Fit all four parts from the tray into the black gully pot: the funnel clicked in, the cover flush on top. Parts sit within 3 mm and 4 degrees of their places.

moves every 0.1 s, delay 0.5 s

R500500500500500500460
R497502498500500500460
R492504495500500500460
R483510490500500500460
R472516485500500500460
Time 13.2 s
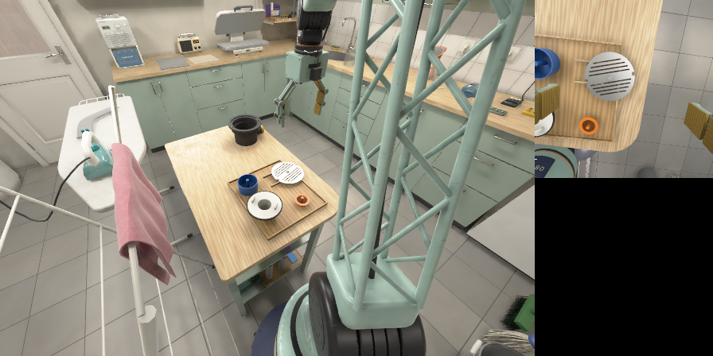C545 R537601433500600500585499553176e539454333

R464522480500500500460
R460524476500500500460
R458525474500500501460
R456525474500500501460
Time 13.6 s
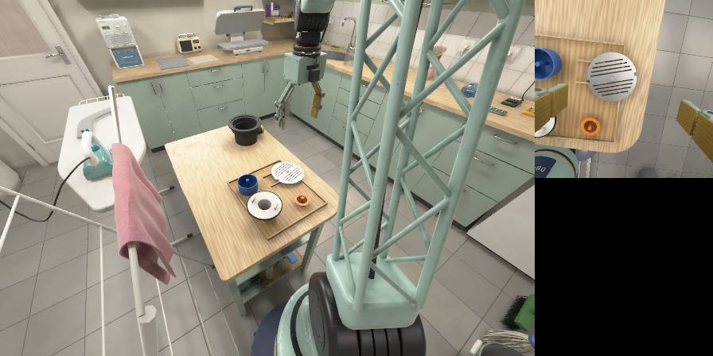C545 R534602432500600500585499553152e539454333

R455525474500500501460
R455526474500500502465
R456527474
R457527474
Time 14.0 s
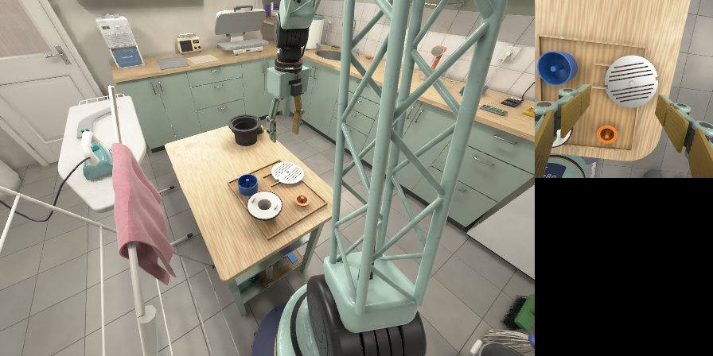C545 R519612423502600501585498552094e532454332

R459529476
R465532480
R475533486
R485532491
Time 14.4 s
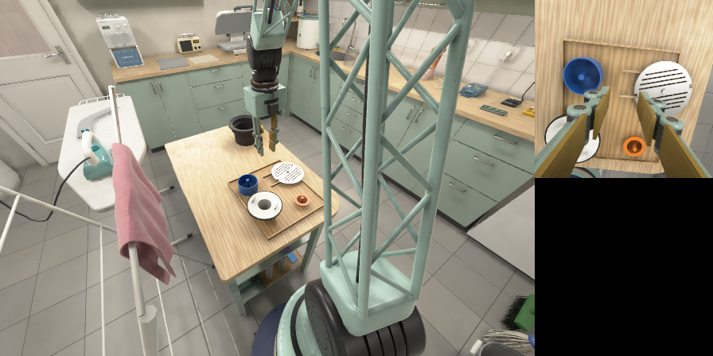C545 R498624411502600501585498552037e521455332

R494524495
R498516498
R499507499
R500503500
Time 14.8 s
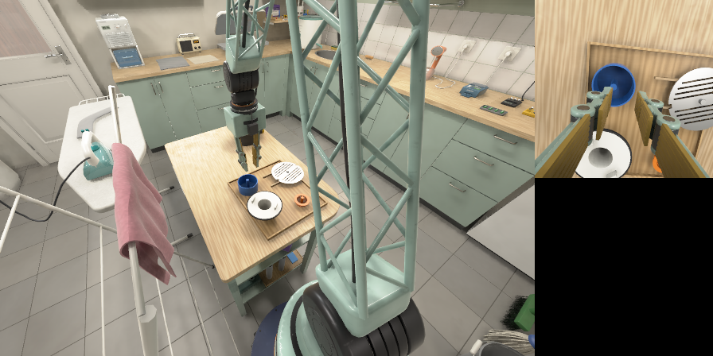C545 R484636403502600501585498552037e513458335

hold
hold
R500501500
R500504500
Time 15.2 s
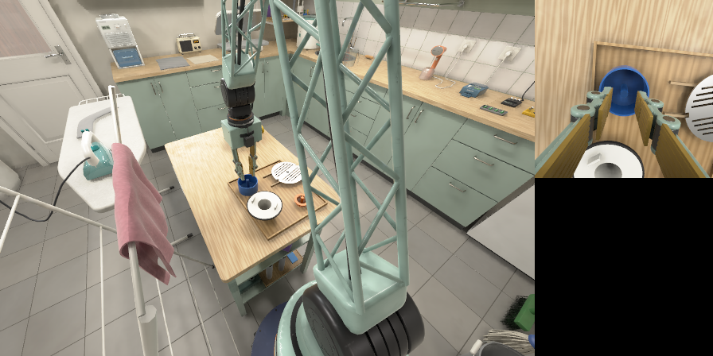C545 R481645401501600501585499552037e508462341

R500508501
R500515501
R500519501
R500519500
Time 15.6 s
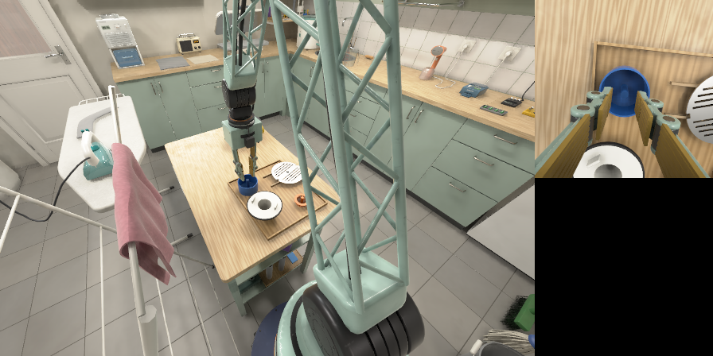C545 R481645401500600501585500552037e508462342

R501515500
R501510500500500500500
R500506501
R500503500
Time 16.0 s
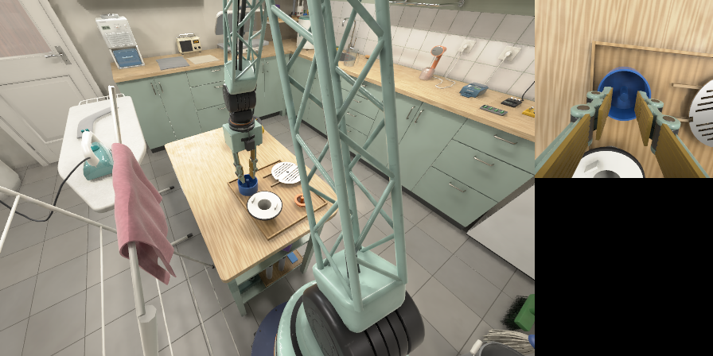C545 R481650401500600500585500552037e507464344

hold
hold
R500500500500500500462
hold
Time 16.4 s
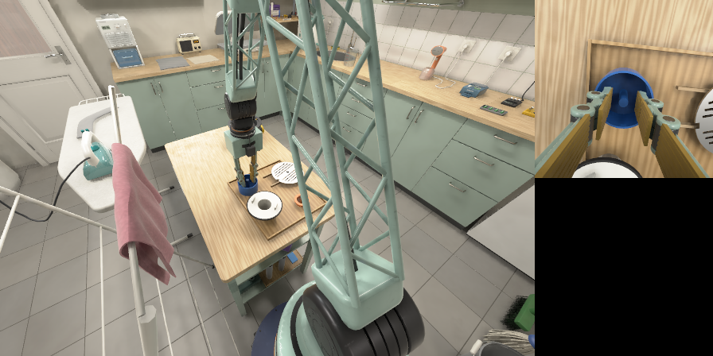C545 R482656401500600500585500552037e505468349

hold
hold
hold
hold
hold
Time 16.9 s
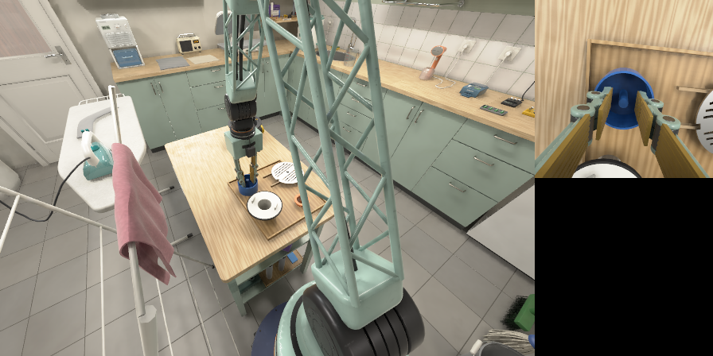C545 R482656401500600500585500552037e504468350

hold
R500499500
R500495500
R500491500
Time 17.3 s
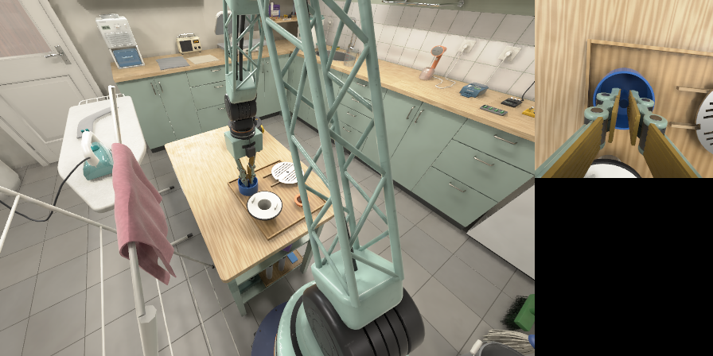C545 R482656401500600500585500552012e504468350

R500482500
R500476500
R500474499
R500479500
R500486500
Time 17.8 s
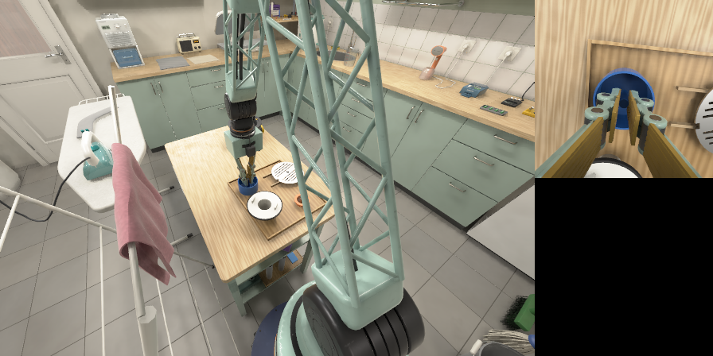C545 R482655401500600500585500552012e505468350

R500491501
hold
hold
hold
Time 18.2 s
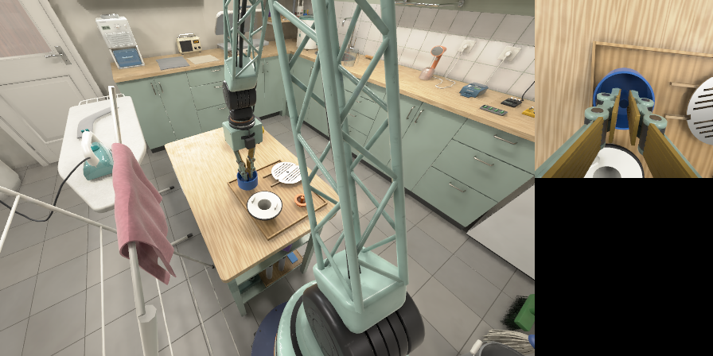C545 R482645401500600501585500552012e508463343

hold
R499498505
R499496512
R498493523
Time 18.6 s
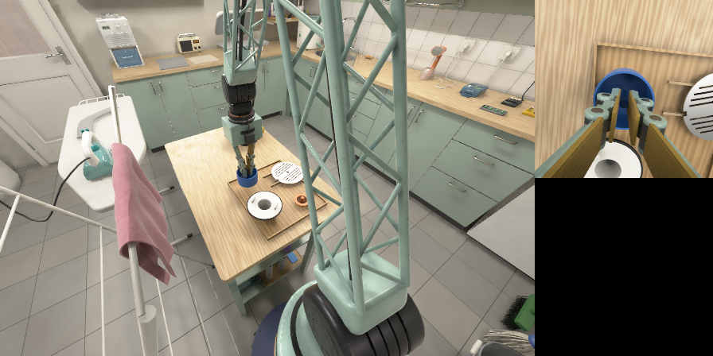C545 R482642401500600500585500552012e509461340

R497491533
R496488543
R497486548
R497485550
R496486550
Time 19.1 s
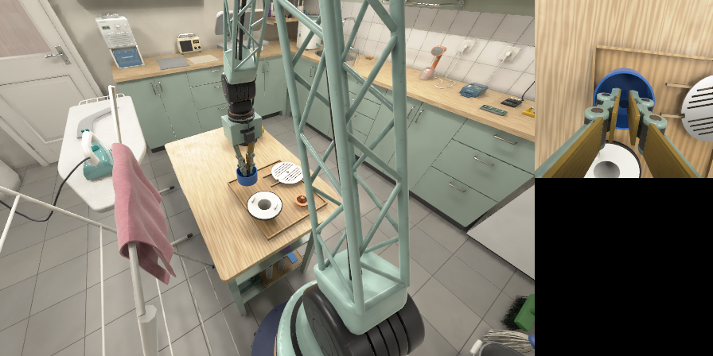C545 R481641404500600500585500552012e509461341

R495486550
R495486550
R495486551
R494488551
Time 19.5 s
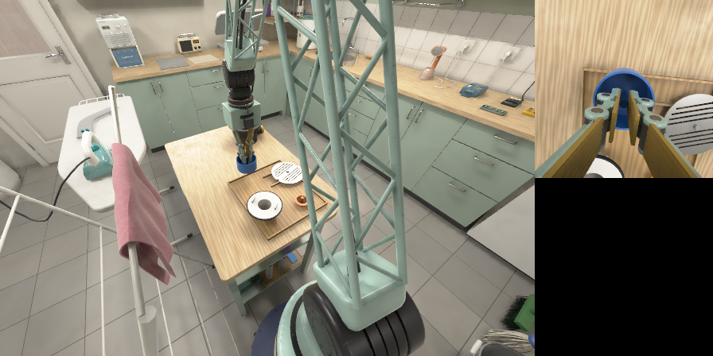C545 R480636420500600499585501552012e509465347

R494490550
R494491550
R495493551
R495495552
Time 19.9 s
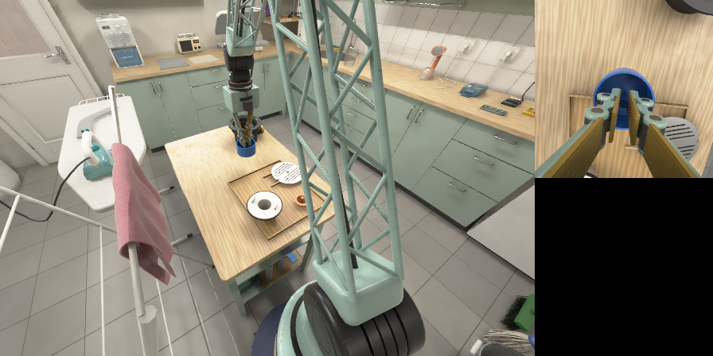C545 R478630441500600498585501552012e509471357

R495498553
R495500553
R495500551
R494500546
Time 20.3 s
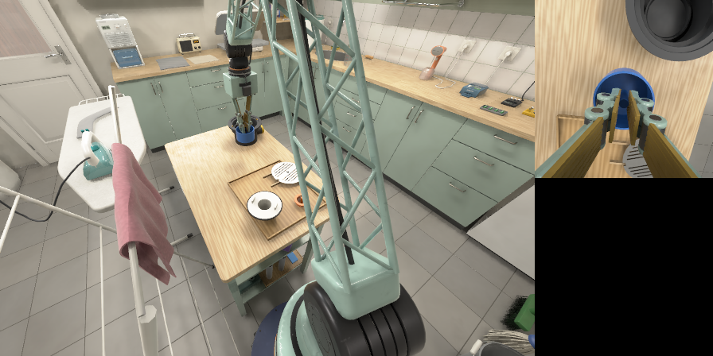C545 R476625462501600498585500552012e508480368

R494502538
R496505530
R498506519
R499506510
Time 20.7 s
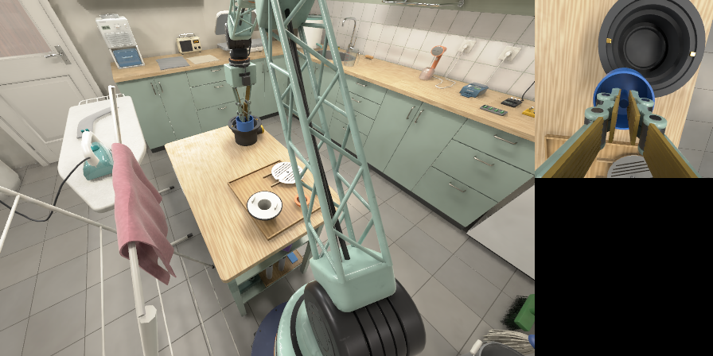C545 R474623484501600498585501552012e506494382

R499504503
hold
hold
hold
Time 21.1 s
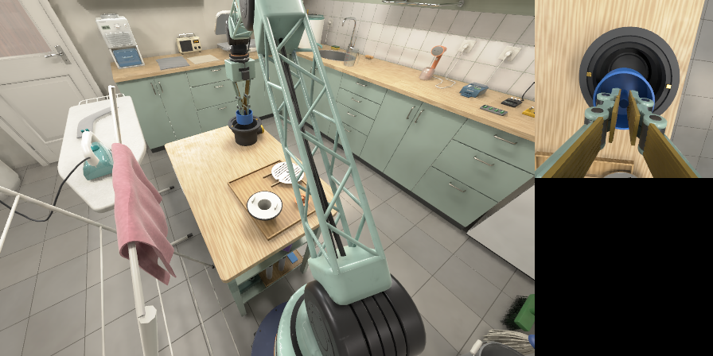C545 R473624502501600499585500552012e504509394

R500506501
R500514501
R499529502
R499540501
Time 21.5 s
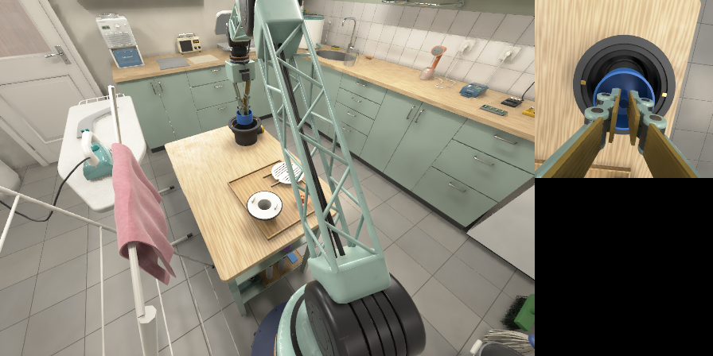C545 R472625503500600500585500552012e504509394

R499545502
R500542501
R500533501
R500524500
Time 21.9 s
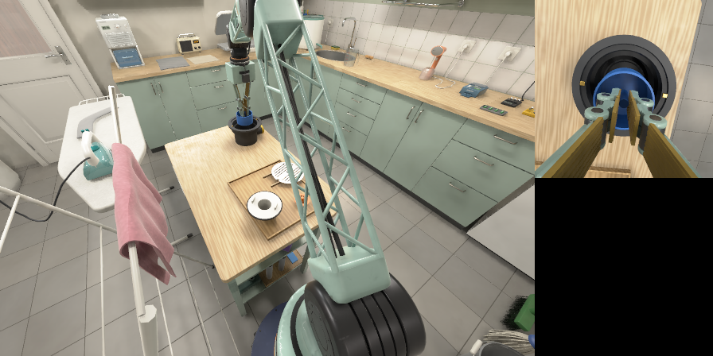C545 R472628504500600500585500552012e504510395

R500516500
R500512500
R500509500
R501508501
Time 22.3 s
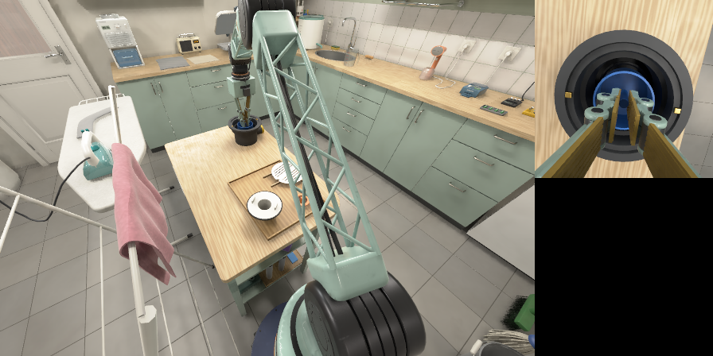C545 R472646504501600499585500552012e502518400

R501505501
hold
hold
R500500500501500499519
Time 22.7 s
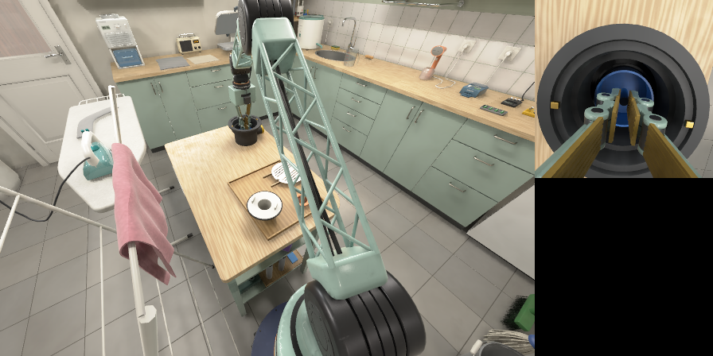C545 R472654504500600500585500552012e502521401

hold
hold
hold
hold
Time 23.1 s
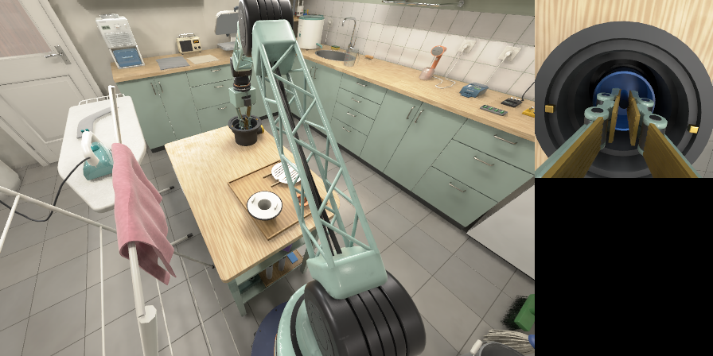C545 R472656504500600500585500552012e502522402

R500500500
R500499500
R500494500
R500487500
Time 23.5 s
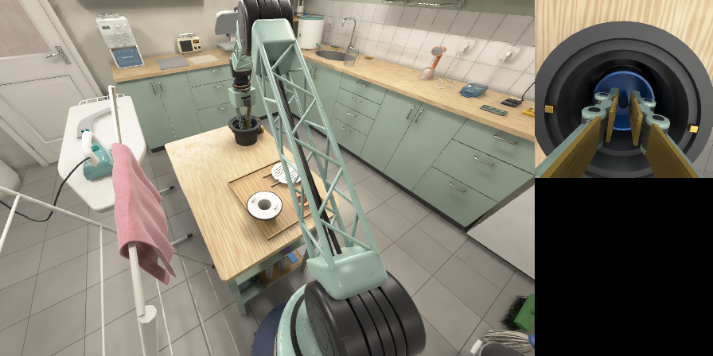C545 R472656504501600501585499552024e502521402

R500475500
R500464499
R501456494
R502455487
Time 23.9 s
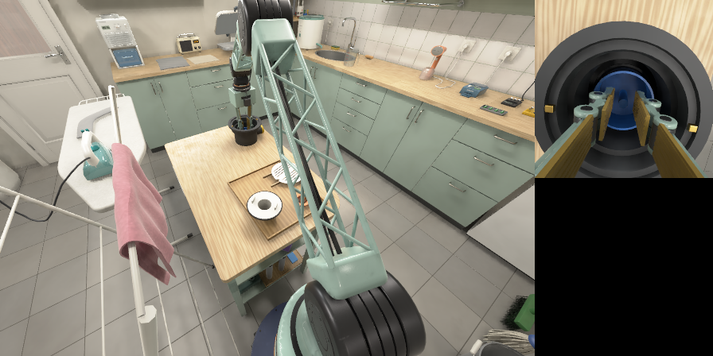C545 R472656504501600501585499552031e502521402

R505463474499504500500
R508475462499509500540
R510489453499511500540
R510496448499511500540
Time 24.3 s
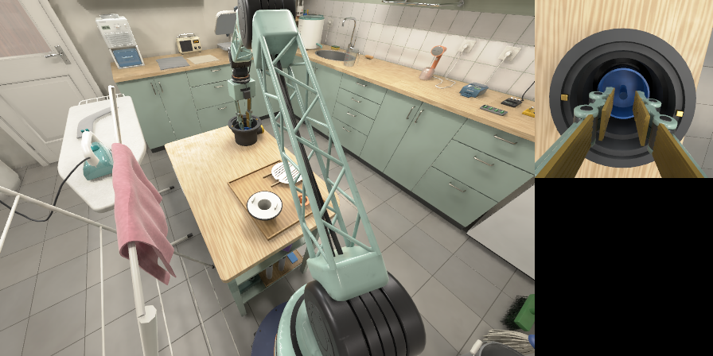C545 R472644504501600501585499552031e502517399

R510500446498511500540
R510501446498511500540
R510501447497510500540
R511502447497510499540
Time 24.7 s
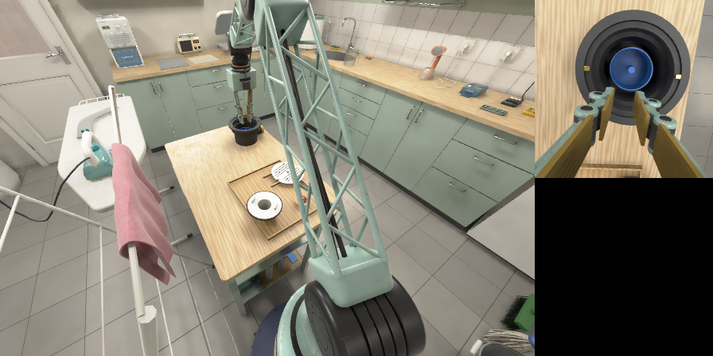C545 R475631492500600502589499545031e505502388

R511502447497511499528
R510503446498511500500
R511503447498510500500
R511502447497510499500
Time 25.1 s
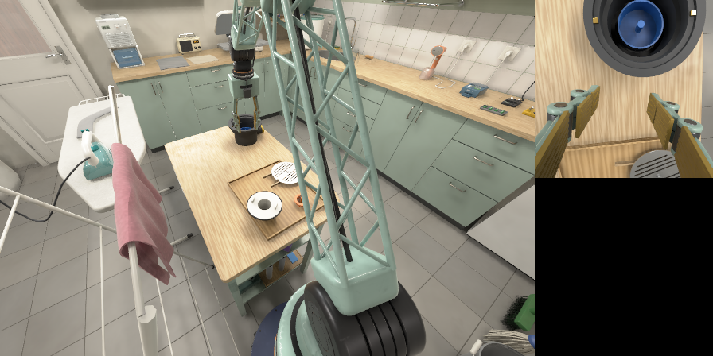C545 R479631469500600503595499530083e508485374

R512501447497511499500
R512502447497511500500
R512502446498510500500
R511503447498510500500
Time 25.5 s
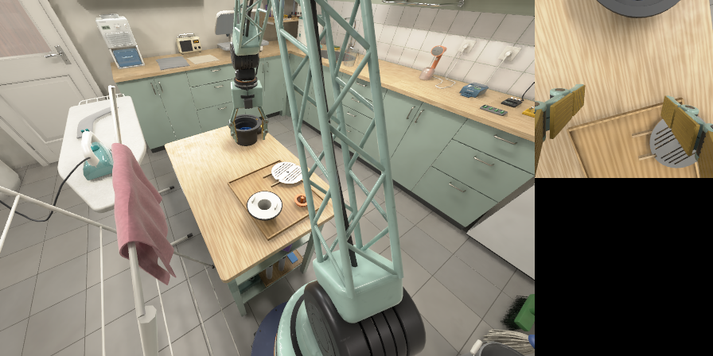C545 R483632447500600503599500515118e511473360

R511503447497510499500
R511502448497510499500
R511503447497510500500
R511502446498511500500
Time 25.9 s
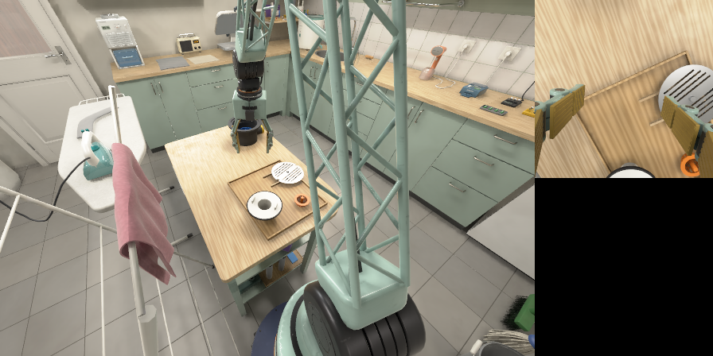C545 R488632425500600502600500499118e514464347

R511503448498511500500
R510503449498510499500
R511504452497509499500
R511506455497508500500
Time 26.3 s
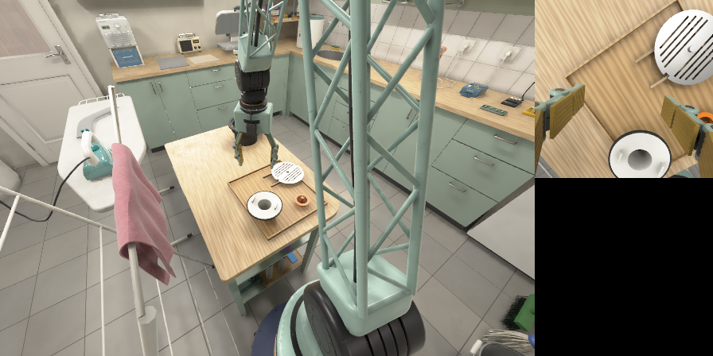C545 R493634402500600502599500484118e517457334

R509510463498507500500
R506512473498506500500
R502512485498504499500
R501510494
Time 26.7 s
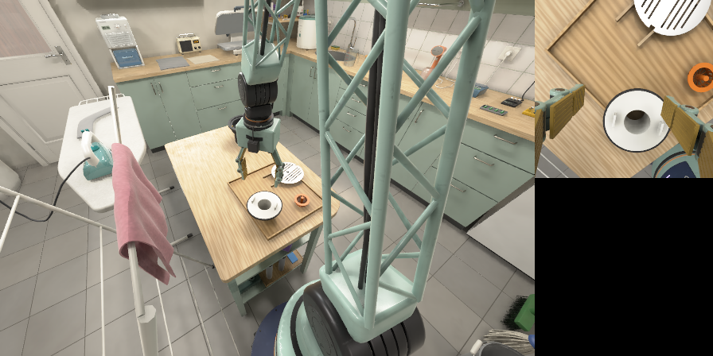C545 R497635380500600502595500469118e520451322

R500505499498500500500
hold
hold
hold
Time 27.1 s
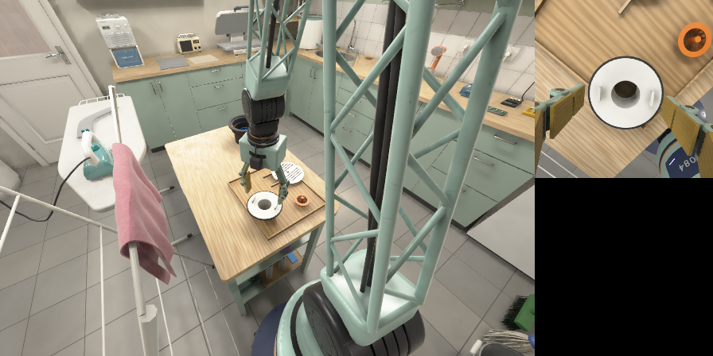C545 R501639366500600502591500459118e521449316

R500502500500499500500
R500505500500497500500
R500509501500495500500
R500511501500494500500
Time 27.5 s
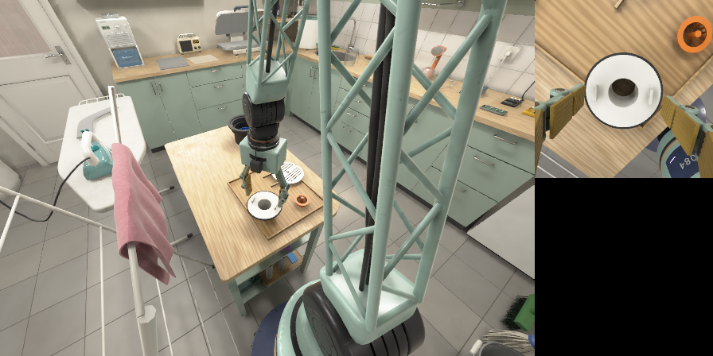C545 R501641365500600500591500459118e520450319

R500513500500496500500
R501513500
R501510500
R500506501
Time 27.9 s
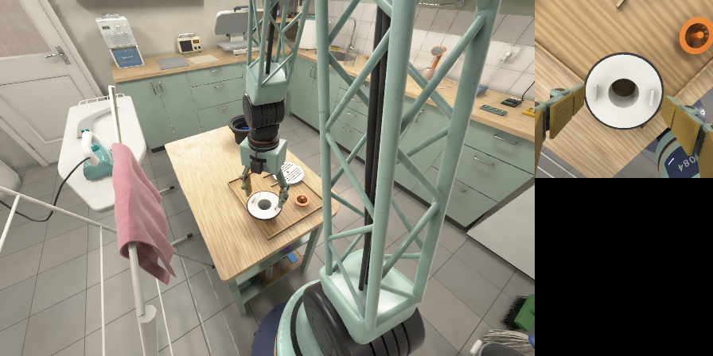C545 R501642366500600500592500462118e519450320

R500502500
hold
R500500500
R500500501500500500460
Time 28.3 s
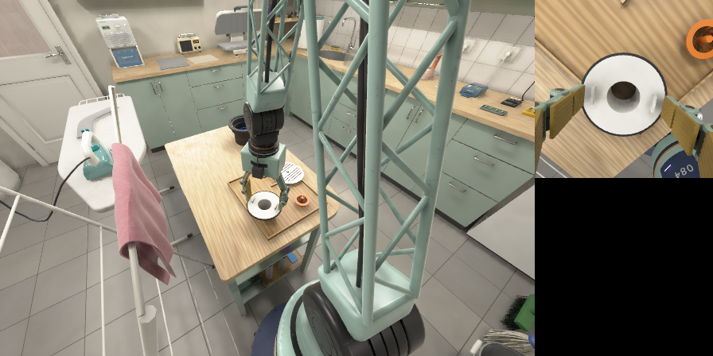C545 R501648366501600500594499466118e517453326

R500500500500500500460
R500500500500500500460
R500500500500500500460
R500500500500500500490
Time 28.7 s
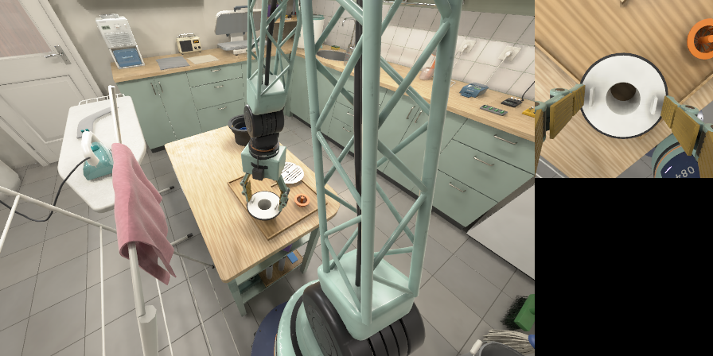C545 R501649366500600500594499466118e516454328

R500500500500500500490
R500500500500500500490
R500497500
R500492500
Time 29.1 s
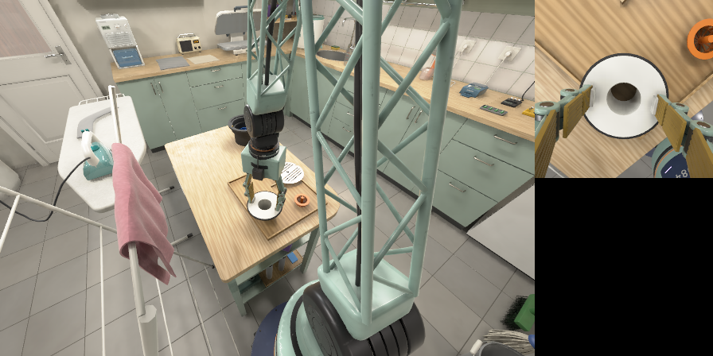C545 R501649366501600500594499466097e516454328

R500484500
R500478499
R500476499
R500479500
R500486501
